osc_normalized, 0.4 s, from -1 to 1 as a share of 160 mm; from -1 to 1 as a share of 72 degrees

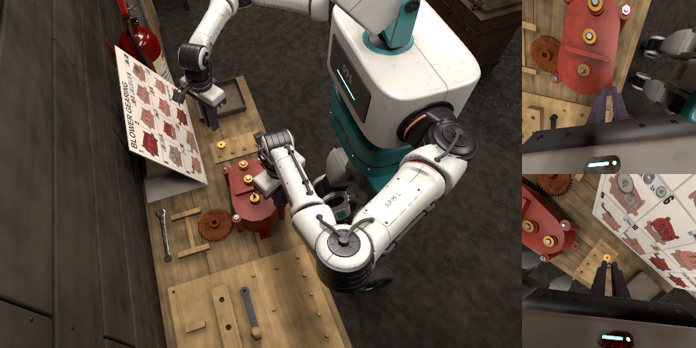R 465 -199 949, 0 0 -100, 55 -84 0, 12. L 341 100 918, 0 0 -100, -91 -41 0, 14. Base. Camera 459 559 1824, -8 -52 -85, -96 27 -7

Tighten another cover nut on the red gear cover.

[0.000, 0.000, 0.000, 0.000, 0.000, 0.000, 1.00, 0.000, -0.001, 0.000, 0.006, -0.003, -0.712, 1.00, 0.000, 0.000, 0.000]
